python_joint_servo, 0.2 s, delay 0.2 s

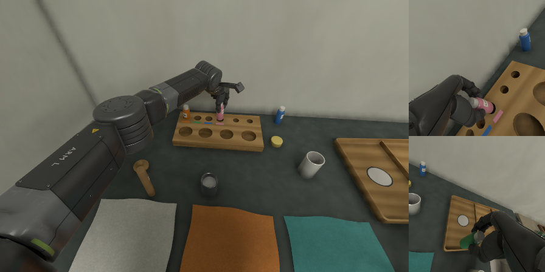R joints 89 110 -78 123 73 -67 40, 324 -517 233, 1 0 -100, 92 -40 0, 22, tips 15 27 124, 24 65 125, 6 63 125, -10 43 56, -22 42 51. L joints 82 -1 -85 31 70 -48 17, 700 -2 99, 0 0 -100, -94 35 0, 22, tips 15 -26 124, 24 -62 126, 6 -63 126, -10 -43 56, -22 -42 51. Torso joints 301. Base. Head 6 46. Camera 89 5 591, 67 7 -74, 10 -100 -1
right.servo_j([1.560, 1.928, -1.369, 2.152, 1.274, -1.175, 0.696])
right.gripper.move(0.022)
right.move_thumb(0.015, 0.027, 0.124)
right.move_index(0.024, 0.065, 0.125)
right.move_middle(0.006, 0.063, 0.125)
right.move_ring(-0.010, 0.043, 0.056)
right.move_little(-0.022, 0.042, 0.051)
left.servo_j([1.435, -0.022, -1.481, 0.546, 1.229, -0.846, 0.289])
left.gripper.move(0.022)
left.move_thumb(0.015, -0.026, 0.124)
left.move_index(0.024, -0.062, 0.126)
left.move_middle(0.006, -0.063, 0.126)
left.move_ring(-0.010, -0.043, 0.056)
left.move_little(-0.022, -0.042, 0.051)
torso.move(0.301)
base.move(0.000, 0.000, 0.000)
head.move(0.098, 0.800)

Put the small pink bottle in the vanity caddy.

right.gripper.move(0.007)
right.move_thumb(0.018, 0.048, 0.118)
right.move_index(0.022, 0.053, 0.121)
right.move_middle(0.006, 0.055, 0.122)
right.move_ring(-0.011, 0.043, 0.056)
right.move_little(-0.021, 0.041, 0.051)
left.servo_j([1.437, -0.048, -1.477, 0.504, 1.239, -0.856, 0.265])
left.gripper.move(0.007)
left.move_thumb(0.016, -0.048, 0.118)
left.move_index(0.022, -0.052, 0.122)
left.move_middle(0.006, -0.051, 0.121)
left.move_ring(-0.010, -0.043, 0.055)
left.move_little(-0.021, -0.041, 0.051)
